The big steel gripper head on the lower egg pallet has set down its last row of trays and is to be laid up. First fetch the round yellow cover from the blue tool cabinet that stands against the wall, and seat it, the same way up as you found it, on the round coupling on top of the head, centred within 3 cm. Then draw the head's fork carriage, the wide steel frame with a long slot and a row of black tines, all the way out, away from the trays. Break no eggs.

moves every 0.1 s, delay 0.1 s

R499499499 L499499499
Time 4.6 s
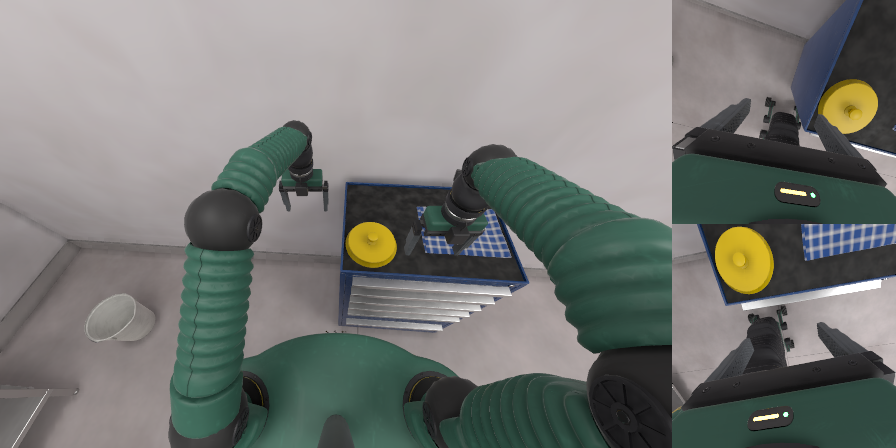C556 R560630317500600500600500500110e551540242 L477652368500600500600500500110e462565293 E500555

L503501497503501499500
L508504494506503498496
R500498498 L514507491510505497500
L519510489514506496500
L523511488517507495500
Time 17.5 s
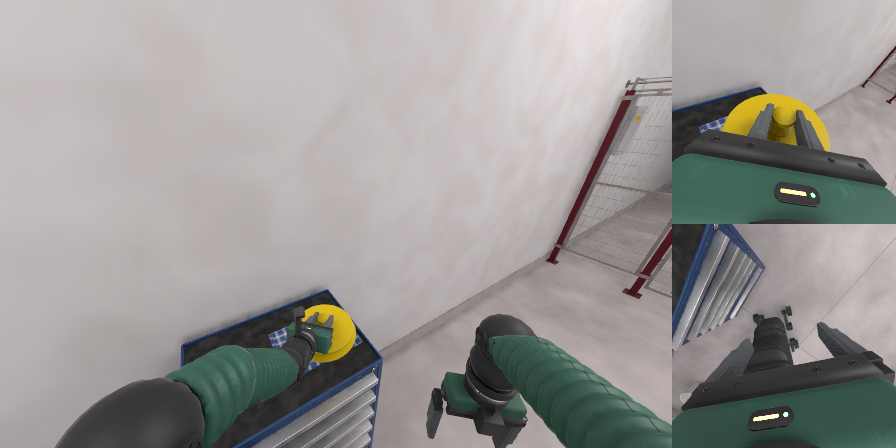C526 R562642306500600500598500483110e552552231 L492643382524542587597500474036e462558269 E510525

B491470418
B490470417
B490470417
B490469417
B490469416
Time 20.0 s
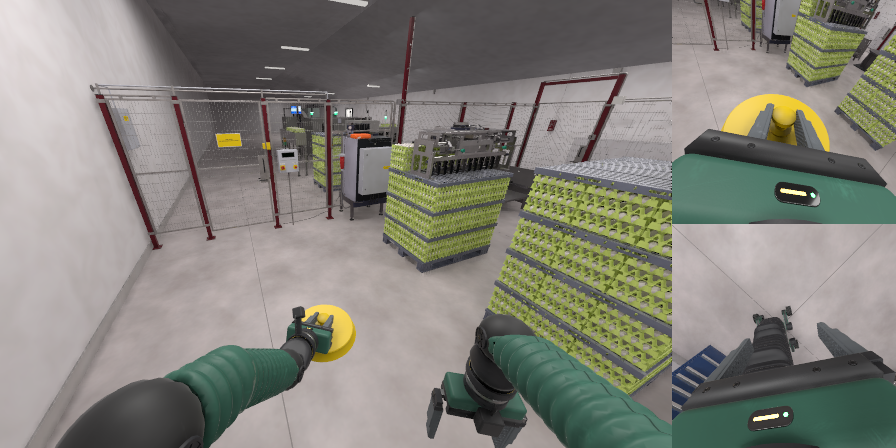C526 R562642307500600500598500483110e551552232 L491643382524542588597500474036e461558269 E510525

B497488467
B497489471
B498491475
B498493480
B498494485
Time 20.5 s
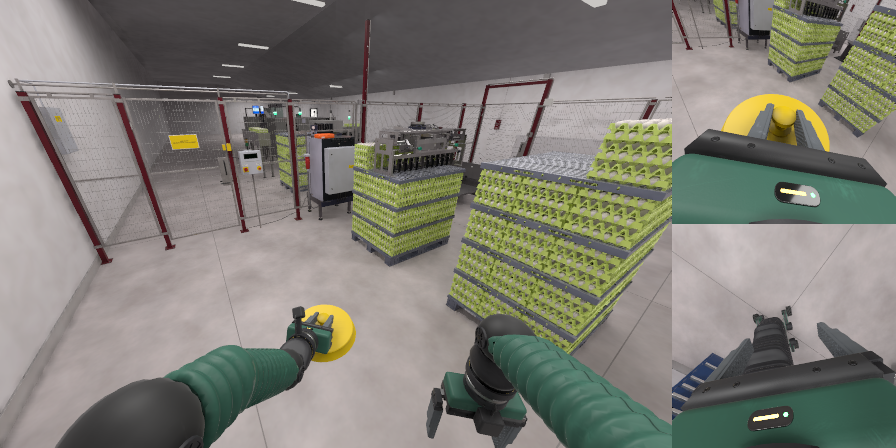C526 R562642307500600500598500483110e551552232 L491643382524542588597500474036e461558270 E510525

B499496489
B500498494
hold
hold
hold
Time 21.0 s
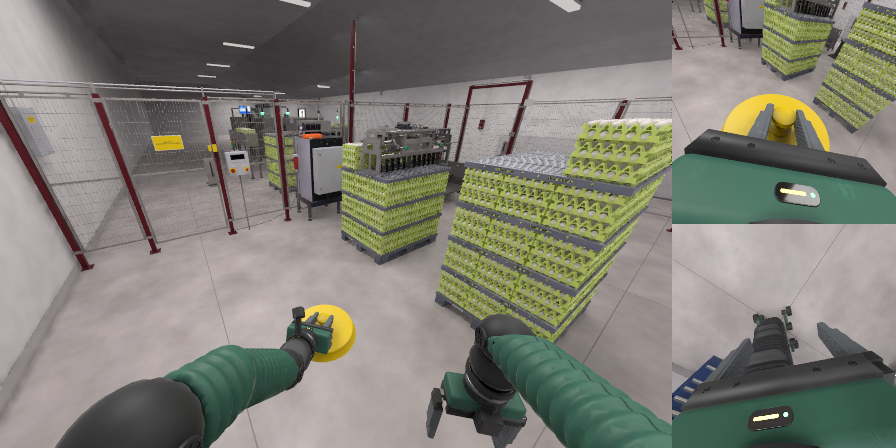C526 R562642307500600500598500483110e551552232 L491643382524542588597500474036e461558270 E510525

hold
hold
hold
hold
B503501499
B507504498
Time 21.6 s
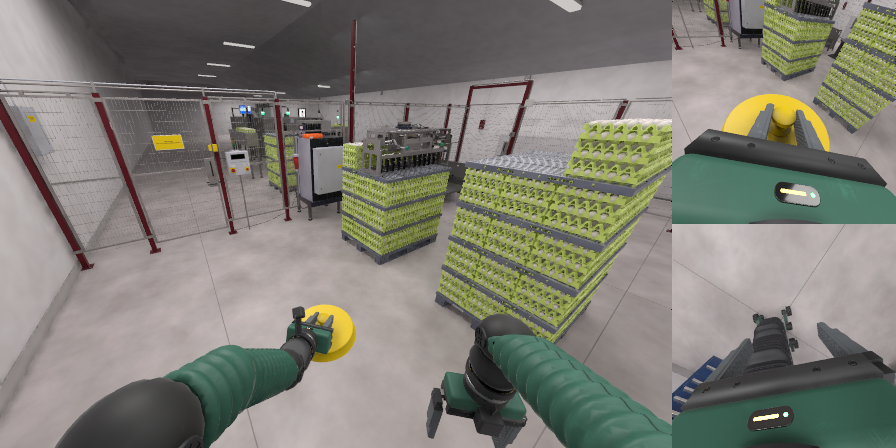C526 R562642307500600500598500483110e552552232 L492643382524542588597500474036e462558269 E510525

B511506497
B515508496
B519510495
B522512494
B526514493
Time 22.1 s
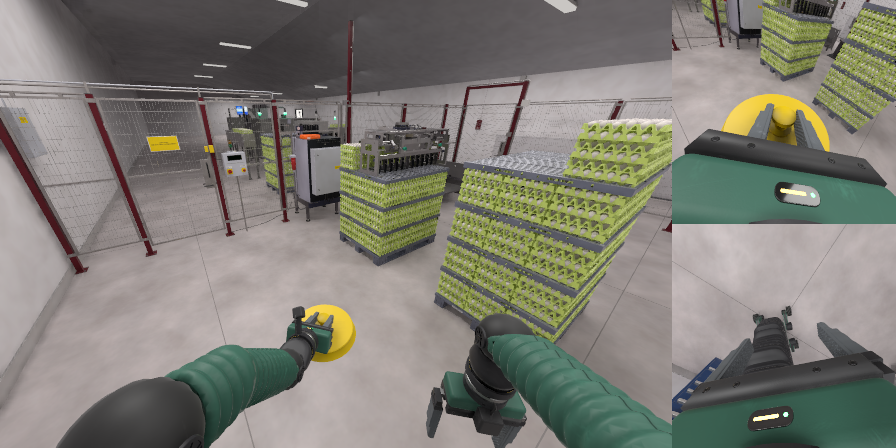C526 R562642307500600500598500483110e551552233 L491643383524542588597500474036e461558270 E510525

B531516492
B534518491
B537520490
B541522490
B544523489
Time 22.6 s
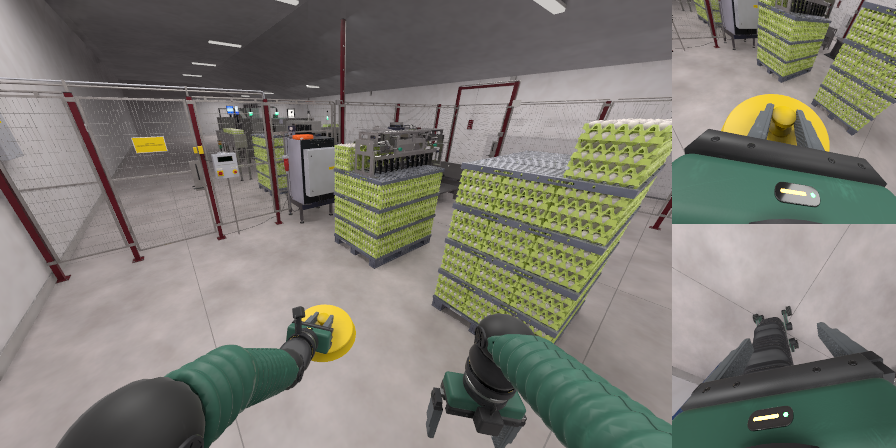C526 R562642307500600500598500483110e551552233 L491643383524542588597500474036e461558270 E510525

B547524487
B550526487
B552528487
B554528486
B557529485
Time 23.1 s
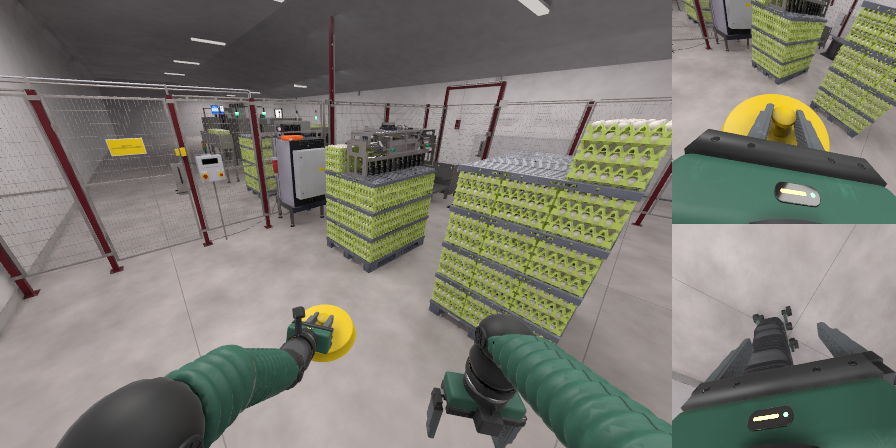C526 R562642307500600500598500483110e551552233 L491643383524542588597500474036e461558270 E510525

B559530484
B560531484
B561532484
B563533484
B564533483
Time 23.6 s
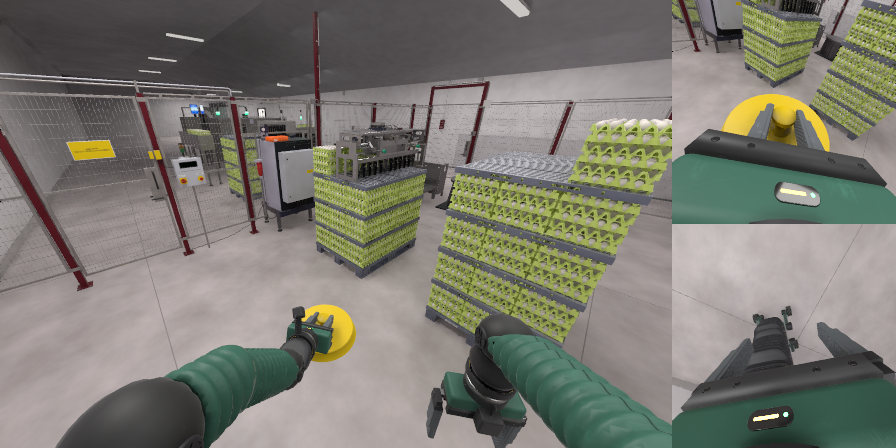C526 R562642307500600500598500483110e552552232 L492643382524542588597500474036e462558270 E510525

B564533483
B564534483
B565534483
B565533483
B564533483
